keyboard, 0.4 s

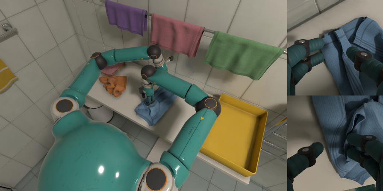R -3 763 560, -6 99 9, 57 10 -82, 32, tips 0 -25 146, 12 24 147, -12 24 147. L 125 731 700, 36 92 13, 43 -4 -90, 30, tips 0 24 146, 12 -23 147, -12 -23 147. Base. Camera 1667, -2 79 61, 100 2 0

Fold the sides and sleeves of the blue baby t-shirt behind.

R> a9 r8 w13 i2 q2 j3 z2 thumb 0 -2 0 L> a9 w11 i2 e11 l1
